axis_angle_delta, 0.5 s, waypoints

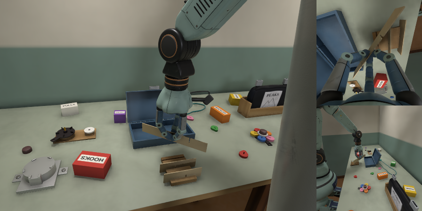R 308 118 73, 0 -1 -100, -69 73 0, 0, tips 0 -8 146, 5 3 145, -5 3 145. Base. Camera -95 313 386, 84 -31 -44, -33 -94 4

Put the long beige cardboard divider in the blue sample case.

position: 2.6 -0.2 0.1; rotation: 0.01 -0.01 -1.00 32.9; gripper: 4.0; thumb: 0.0 2.8 -2.1; index: -3.3 -1.9 -3.3; middle: 3.3 -1.9 -3.3
